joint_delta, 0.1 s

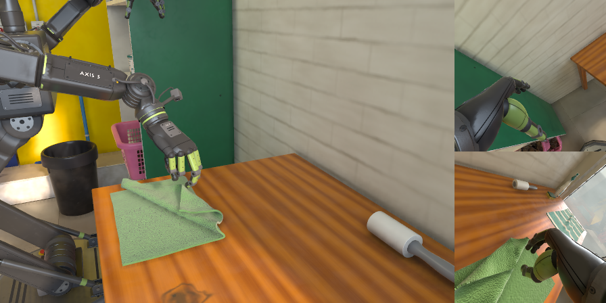R joints 31 102 -48 102 59 -59 77, 374 -621 110, 0 1 -100, 52 -85 0, 34, tips 15 22 124, 24 71 126, 6 71 125, -10 40 66, -21 39 60. L joints 130 9 -79 82 -88 102 -106, 424 -41 461, 0 0 -100, -100 0 0, 96, tips 15 12 123, 21 -106 124, 4 -106 125, -13 -107 122, -28 -104 102. Torso joints 344. Camera 192 -1369 469, 34 87 -36, 93 -37 -2

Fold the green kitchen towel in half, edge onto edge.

R501459532495469400575500t500501500i500500500m500500500r500500500l500500500
